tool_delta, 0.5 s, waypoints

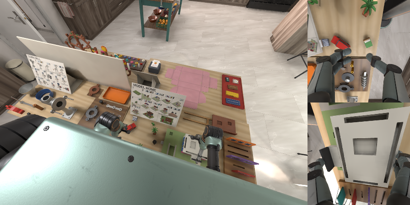R 298 798 112, -5 98 -18, 30 19 94, 126, tips 0 -88 137, 12 86 139, -12 86 139. L -209 721 189, 0 100 0, -34 0 -94, 36, tips 0 27 145, 12 -26 146, -12 -26 146. Base. Camera 888, 0 86 51, 100 0 0

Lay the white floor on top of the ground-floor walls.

R500500502500500499500t500493494i500508495m500509494 L500510517500500490516t500508500i500491500m500492500 B500500500
